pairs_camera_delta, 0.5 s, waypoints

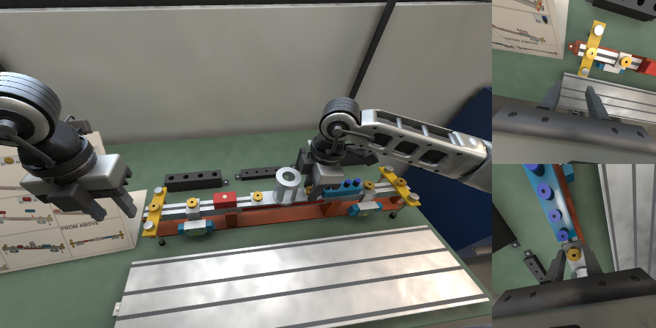R 165 67 485, 0 70 71, 2 71 -70, 33. L -242 88 350, 0 70 72, 99 -9 8, 46. Base. Head -7 46. Camera 507, 0 -70 -72

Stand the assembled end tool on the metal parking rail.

R: position x=+0 y=+0 z=+0 rotation rx=-0.1 ry=-42.9 rz=-44.1 | L: position x=+0 y=+0 z=+0 | base forward=+0 left=+0 turn_left=+0.0
